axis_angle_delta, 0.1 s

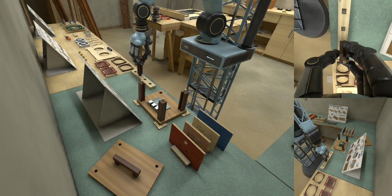R 495 -118 130, 3 0 -100, 100 4 3, 20, tips 0 -21 175, 30 3 176, 0 23 179, -30 5 176. Base. Camera 949 692 554, -42 -67 -62, -85 52 2

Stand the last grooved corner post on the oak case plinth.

position: 0.0 0.0 1.6; rotation: 0.01 1.00 -0.03 0.1; gripper: 0.5; thumb: 0.0 0.7 -0.2; index: 0.0 0.0 0.0; middle: 0.0 -1.0 -0.3; ring: 0.0 0.0 0.0
base: 0.0 0.0 0.0
